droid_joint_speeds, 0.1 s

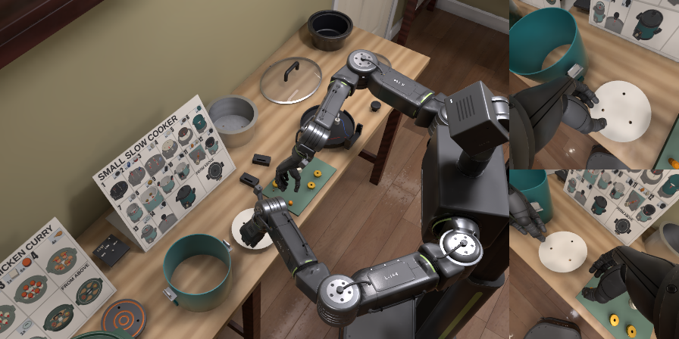R joints 96 36 -97 111 74 -69 99, 497 -36 133, -24 37 -90, 93 -19 -32, 28, tips 12 19 104, 18 60 105, 3 60 105, -10 61 102, -23 62 92. L joints 90 37 -95 92 78 -70 103, 573 102 100, -17 -51 -84, -73 -51 46, 29, tips 13 -19 104, 18 -60 105, 3 -60 105, -10 -61 102, -23 -62 92. Torso joints 730. Base. Camera 430 849 1399, 12 -59 -80, -98 -19 0

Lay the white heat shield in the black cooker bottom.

[0.05, -0.20, -0.13, -0.35, 0.22, -0.04, 0.53, 0.65, 0.000, 0.000, 0.000, 0.000, 0.000, 0.000, 0.000, 0.000, 0.000, 0.000, 0.000, 0.000, 0.000, 0.000, 0.000, 0.16, -0.06, -0.25, -0.12, 0.21, 0.02, 0.40, 0.64, 0.000, 0.000, 0.000, 0.000, 0.000, 0.000, 0.000, 0.000, 0.000, 0.000, 0.000, 0.000, 0.000, 0.000, 0.000, -0.004, 0.000, 0.000, 0.00]
